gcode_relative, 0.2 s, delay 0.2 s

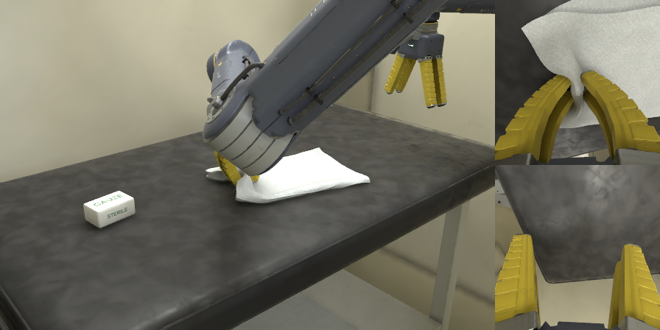R 565 -125 134, 0 0 -100, 100 0 0, 110. L 565 318 17, 0 -7 -100, 0 -100 7, 11. Camera -363 756 474, 83 -40 -38, -44 -90 0

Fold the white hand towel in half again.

T1 G91 G1 X0.9 Y-0.4 Z0.0
T2 G91 G1 X0.0 Y-28.0 Z33.2 A3.6 B-0.1 C0.1 S9.5
